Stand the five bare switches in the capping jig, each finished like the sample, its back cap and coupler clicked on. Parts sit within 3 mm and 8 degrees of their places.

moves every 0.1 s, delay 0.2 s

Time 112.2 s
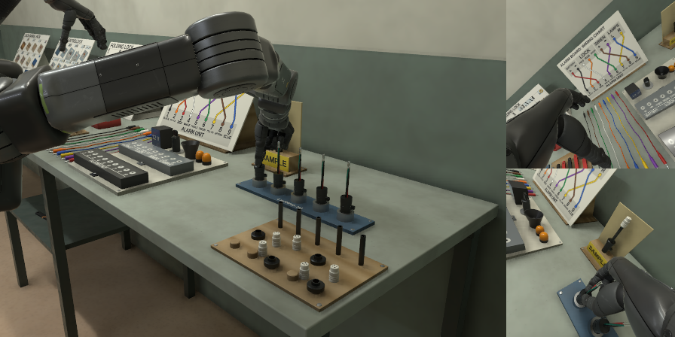C519 R504578508478597503527503596000t515536624i516555624m506544567r490541560l478540554e490511410 L382519584499600500426500432096t515512623i521394624m504394625r487393622l472396602e305523570

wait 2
Rt500504499
hold
Rt499505498
Ri500499499
hold
Rt499505499
Rt499500500i499504501m500499507r500499506l500499505
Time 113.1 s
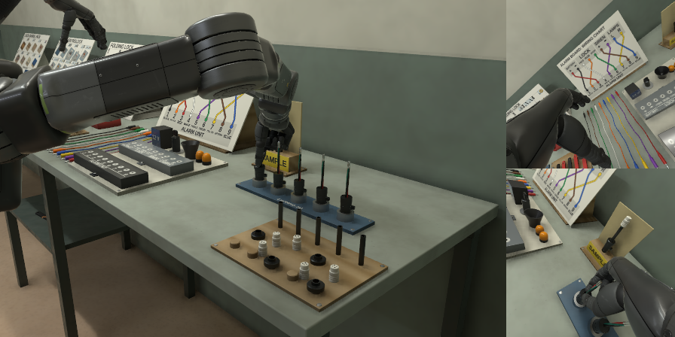C519 R504578508478597503527503596000t516537623i516555624m506544567r490541560l478540554e490511410 L382519584499600500426499432096t515512623i521394624m504394625r487393622l472396602e305523570

Ri500502501m500499503r500500502l500500502
R500503499t500499500i500499500m500500498r500500499l500500499
R500502499i500499500m500502496r500501497l500501498
R499501499t500498500i500501500m500501497l500500498
R499501499t500498500i500503500r500500499
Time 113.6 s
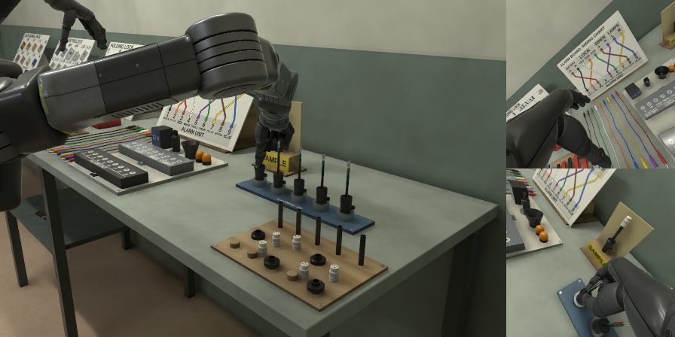C519 R504578508478597503527503596000t516537623i516556624m507543570r490541562l478540556e490511410 L382519584499600500426500432096t515512623i521394624m504394625r487393622l472396602e305523570

Rt500497500i500504500
Rt500488501i499513501m500500502r500500502l500500502
Rt499485501i498516501r500499503
Rt499489501i498517501m500501503r500499504
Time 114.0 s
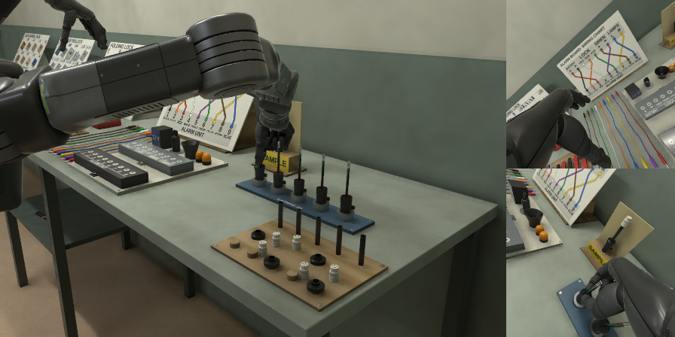C519 R504579508478597503527503596002t516534623i517558624m507544567r490541560l478540554e490511410 L382519584499600500426499432096t515512623i521394624m504394625r487393622l472396602e305523570

R500499499t499496501i499507501m500500502r500500502l500500502
Ri500500501m500499505r500500502l501499503
Rt500501500i500496500r500500502
hold
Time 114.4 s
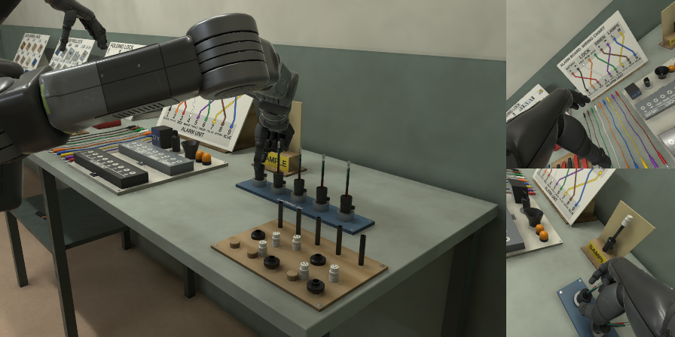C519 R504579508477597503527503596024t515521624i515575625m507545570r490540564l478540557e491512410 L382519584499600500426499432096t515512623i521394624m504394625r487393622l472396602e305523570

Ri500498500
R500500499
R500501499
R499502499
R499503499
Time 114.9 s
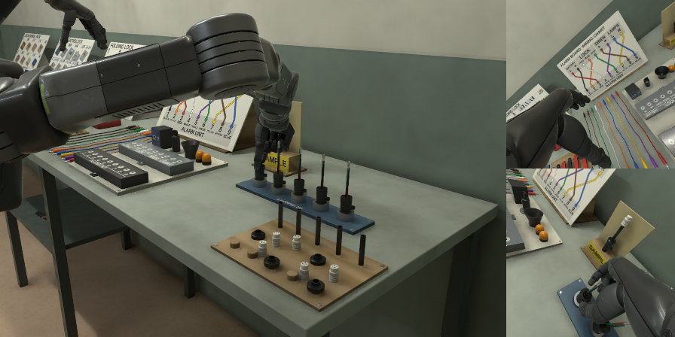C519 R504579508478597503527503596020t515523624i515572625m507544574r490540566l479539559e490512410 L382519584499600500426500432096t515512623i521394624m504394625r487393622l472396602e305523570

R499504498
R500504498
R500503499
R500502499
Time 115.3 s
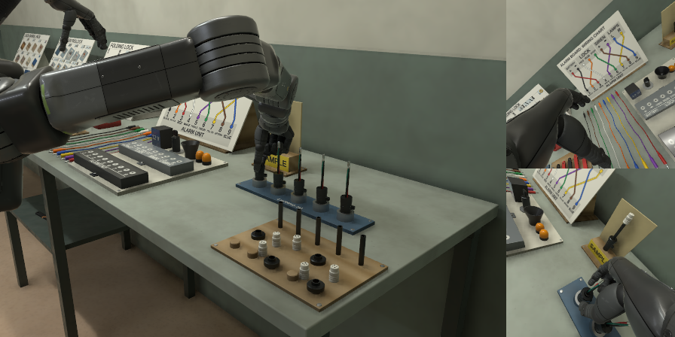C519 R504581508478597503527503596020t515523624i515571625m507544574r490540566l479539559e491512410 L382519584499600500426499432096t515512623i521394624m504394625r487393622l472396602e305523570

hold
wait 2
Rt500504500i500495500
hold
Rt500504500i500494500
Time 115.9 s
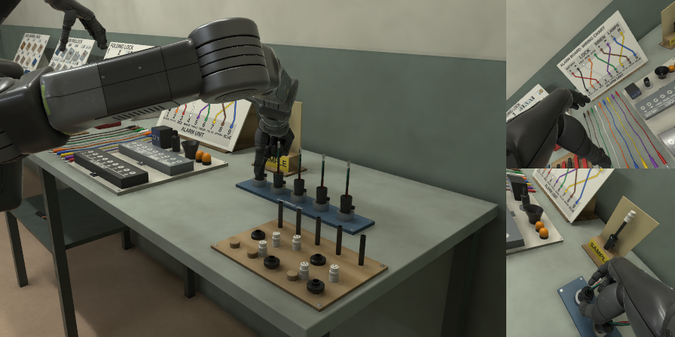C519 R504582508478597503527503596020t515523624i515571625m507544574r490540566l479539559e491513410 L382519584499600500426499432096t515512623i521394624m504394625r487393622l472396602e305523570

Rt500504500i500494500
Rt500504500i501494500
Rt500501499i500498499
Rt500505499i501494498m500500499r500500499l500500499
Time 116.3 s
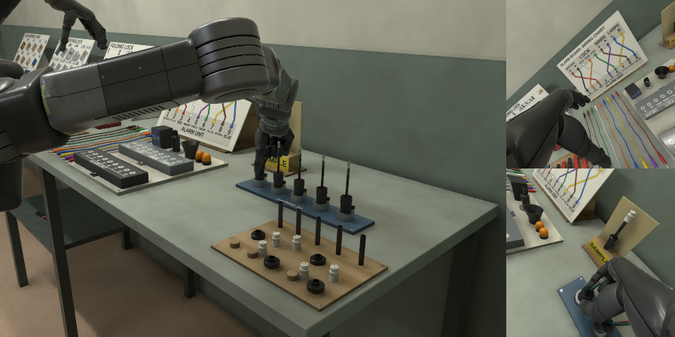C519 R504582508478597503527503596013t515527624i515566626m507544574r490540566l479539559e491513410 L382519584499600500426499432096t515512623i521394624m504394625r487393622l472396602e305523570

Rt501510498i502490497m500500497r500500497l500500498
Rt501512497i502489497l501500497
Rt501512497i501489497m500500497r500500497
Rt501512497m500500497r500500497l501501497
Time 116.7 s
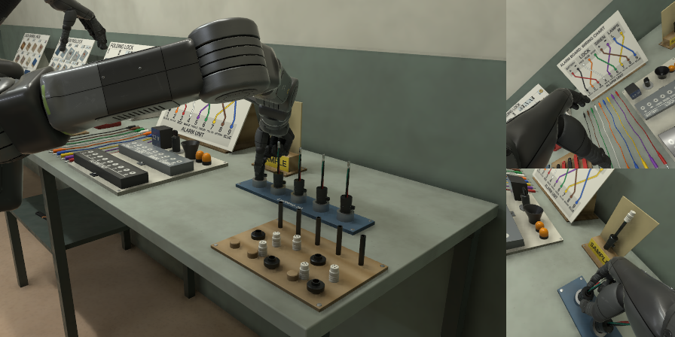C519 R504582508478597503527503596012t515527624i516564625m507544573r490540565l479539558e491513410 L382519584499600500426499432096t515512623i521394624m504394625r487393622l472396602e305523570

Rm500500497
Ri502488497m500500497r500500497l500500498
Rm500500497r500500497l500500498
hold
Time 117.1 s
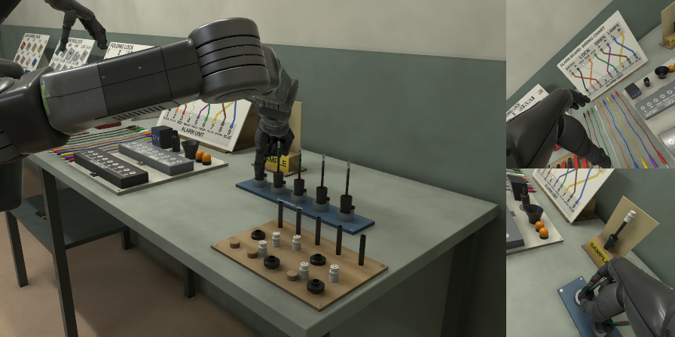C519 R504582508478597503527503596011t515528624i515564625m507544569r491540561l480540555e491513410 L382519584499600500426499432096t515512623i521394624m504394625r487393622l472396602e305523570

R500498499m500500497r499501498l500501498
R500497499
R500496499
R500496499m500501498r500501499l500501499
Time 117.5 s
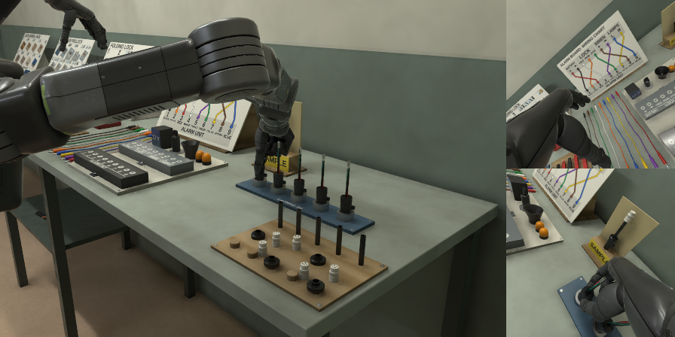C519 R504582508478597503527503596011t515528624i515563626m507544566r490540558l479540553e491513410 L382519584499600500426499432096t515512623i521394624m504394625r487393622l472396602e305523570

R500496499
R499496499
Rr500501499
hold
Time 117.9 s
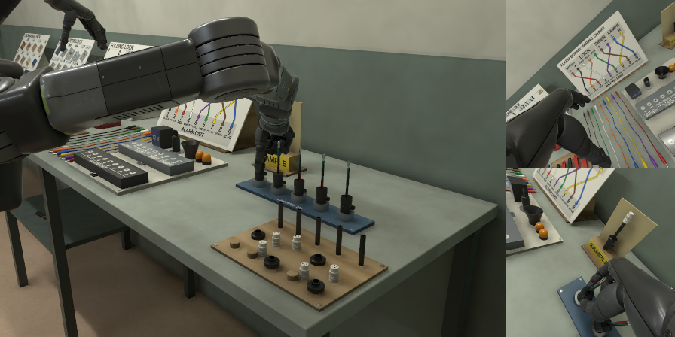C519 R504581508478597503527503596011t515528624i515563626m507545563r490541557l479541551e491513410 L382519584499600500426499432096t515512623i521394624m504394625r487393622l472396602e305523570

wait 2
R500500499
R500501499
R500501499
R499501499e500498502
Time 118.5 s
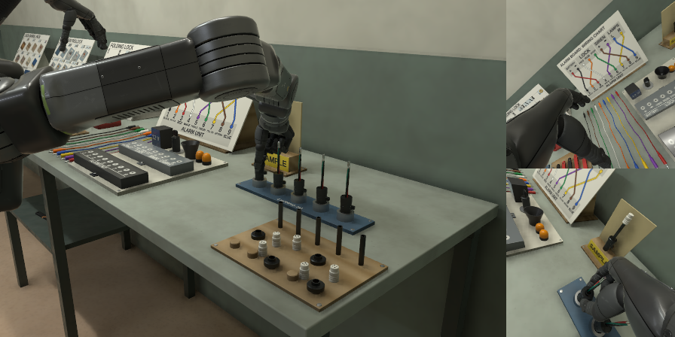C519 R504580508478597503527503596012t515528624i515563626m507545563r490542556l478541551e491512410 L382519584499600500426499432096t515512623i521394624m504394625r487393622l472396602e305523570

R499501499
hold
R500500499
hold
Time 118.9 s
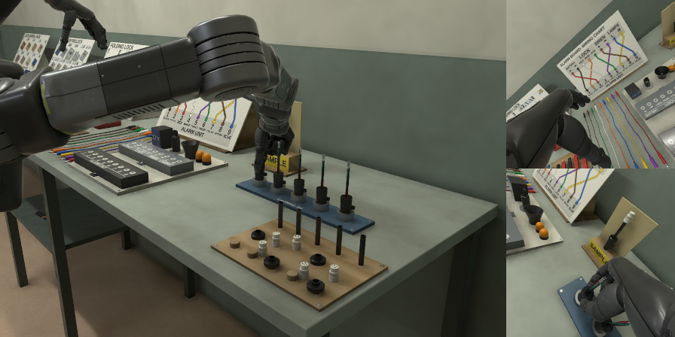C519 R504581508478597503527503596012t515528624i515563626m507545563r490542556l478541551e491512410 L382520584499600500426499432096t515512623i521394624m504394625r487393622l472396602e305523570

hold
hold
Rt501506499i501494499
Rt500501500i500499500
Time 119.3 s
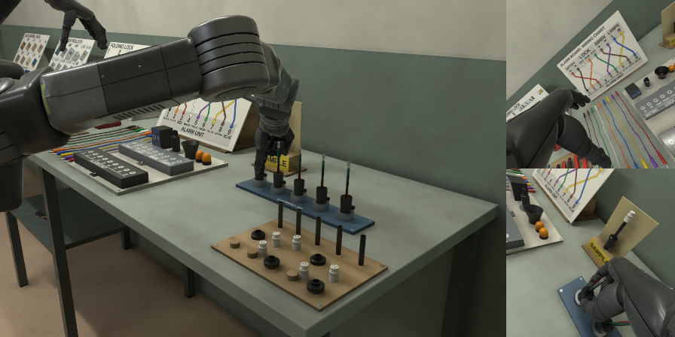C519 R504582508478597503527503596012t515528624i515563626m507545563r490542556l478541551e491512411 L382519584499600500426499432096t515512623i521394624m504394625r487393622l472396602e305523570

Rt500499500i500501500
Rt500498500i500501500
Rt500498500i500502500
Rt500497500i500503500
Rt500495500i500506500m500499504r500499504l500500502
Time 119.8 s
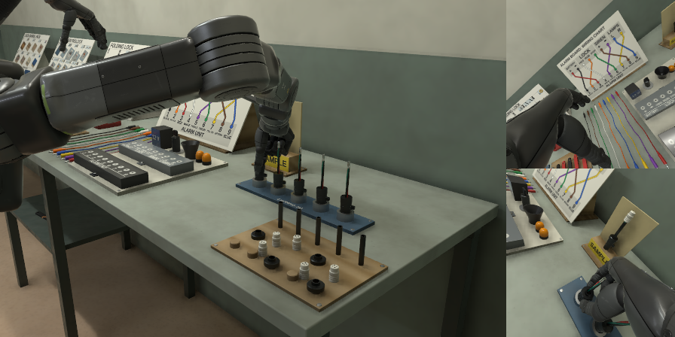C519 R504582508478597503527503596014t515526625i515565626m507545563r490542556l478541551e491512411 L382519584499600500426499432096t515512623i521394624m504394625r487393622l472396602e305523570

Rt500497500m500499506l500499503
Rt500499500i500503499m499500506r500497504l500498506
Rm499500506r500499505
Rm500500505l500500503
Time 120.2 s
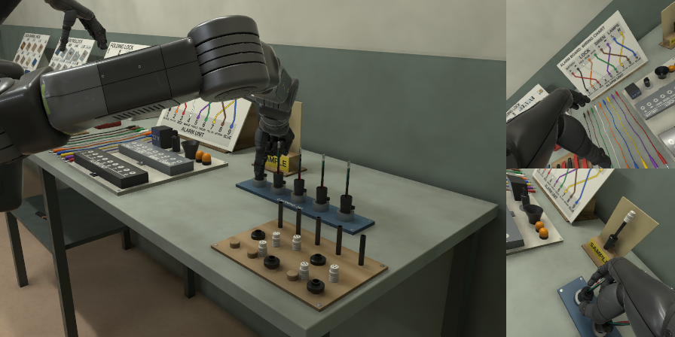C519 R504582508478597503527503596021t515522624i515571626m507544566r490541559l478541553e491512411 L382519584499600500426499432096t515512623i521394624m504394625r487393622l472396602e305523570

Rm500499504r500501503l500500502
Rm500500502r500500502
Rm500500501r500500502l501499502
Rm500500501
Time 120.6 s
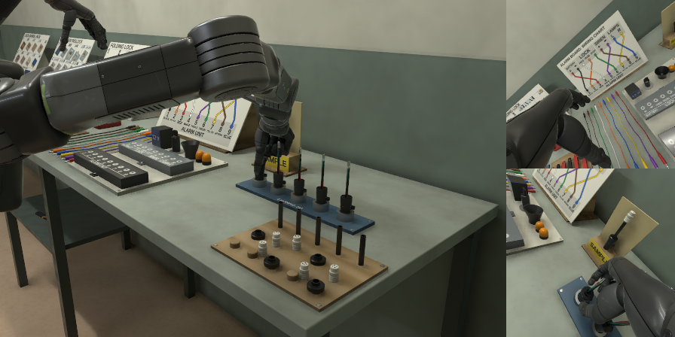C519 R504582508478597503527503596021t515522624i515572625m506543573r490540564l478540558e491512411 L382519584499600500426499432096t515512623i521394624m504394625r487393622l472396602e305523570

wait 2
R499490499
R499483499
R499485499
hold
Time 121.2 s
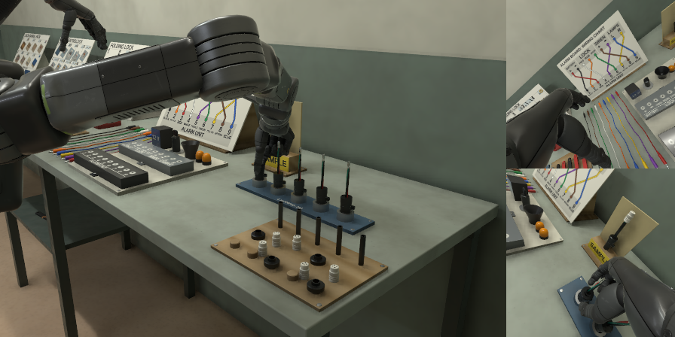C519 R504581508477597503527503596020t515522624i515572625m506543574r490540566l479539560e491512410 L382519584499600500426499432096t515512623i521394624m504394625r487393622l472396602e305523570

R500498499
hold
hold
R500490499t500505500i499496500
